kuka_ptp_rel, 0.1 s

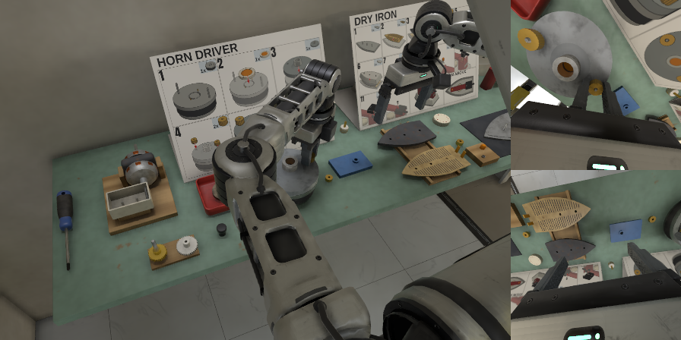R joints 92 48 -86 90 -89 96 -138, 490 -256 157, 0 0 -100, 0 100 0, 110. L joints 85 -2 -90 56 86 -87 -90, 516 -39 80, 0 0 -100, 52 -85 0, 24. Torso joints 375. Base. Camera 37 322 677, 61 -28 -74, -43 -90 -1

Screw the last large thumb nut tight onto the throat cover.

R: PTP_REL {A1 -0.05, A2 0.02, A3 -0.01, A4 0.06, A5 -0.04, A6 -0.06, A7 0.03}
L: PTP_REL {A1 -0.25, A2 0.13, A3 0.36, A4 0.21, A5 -0.43, A6 -0.14, A7 -12.50}
L: GRIP(12.2)
